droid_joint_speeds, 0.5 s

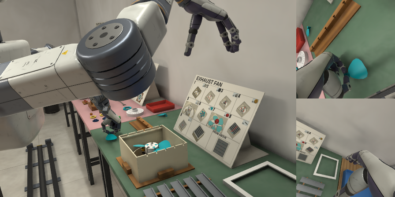R joints 100 29 -65 86 -114 99 -129, 623 -123 1260, 0 0 -100, 100 0 0, 96, tips 15 -12 123, 21 106 124, 4 106 125, -13 107 122, -28 104 102. L joints 86 89 -127 124 40 -58 65, 324 433 817, -37 10 -92, -91 -25 34, 0, tips 18 -35 106, 19 -55 108, 6 -43 64, -10 -41 57, -22 -41 52. Torso joints 730. Base. Camera 353 -762 1346, 14 95 -29, 98 -17 -8

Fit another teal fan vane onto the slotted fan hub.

[0.00, 0.00, 0.00, 0.00, 0.00, 0.00, 0.00, 0.00, 0.000, 0.000, 0.000, 0.000, 0.000, 0.000, 0.000, 0.000, 0.000, 0.000, 0.000, 0.000, 0.000, 0.000, 0.000, 0.09, 0.03, 0.21, 0.31, 0.04, 0.12, -0.26, 1.00, 0.000, 0.000, 0.000, 0.000, 0.000, 0.000, 0.000, -0.002, -0.001, 0.000, -0.002, -0.002, -0.001, -0.002, -0.001, 0.000, 0.000, 0.000, 0.000]
